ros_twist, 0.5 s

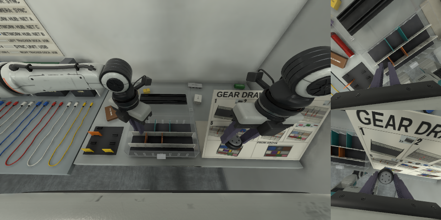R 299 -234 156, 0 0 -100, 0 -100 0, 56. L 366 109 104, 0 -1 -100, -49 -87 1, 17. Base. Head 0 52. Camera 145 0 516, 62 0 -79, 0 -100 0

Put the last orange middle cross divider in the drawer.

right_twist: {linear: {x: 0.000, y: 0.000, z: 0.000}, angular: {x: 0.00, y: 0.00, z: 0.00}}
right_gripper: {position: 0.049}
left_twist: {linear: {x: 0.013, y: 0.131, z: -0.004}, angular: {x: 0.01, y: 0.00, z: -0.66}}
left_gripper: {position: 0.017}
cmd_vel: {linear: {x: 0.000, y: 0.000}, angular: {z: 0.000}}
head: {pan: 0.00, tilt: 0.00}
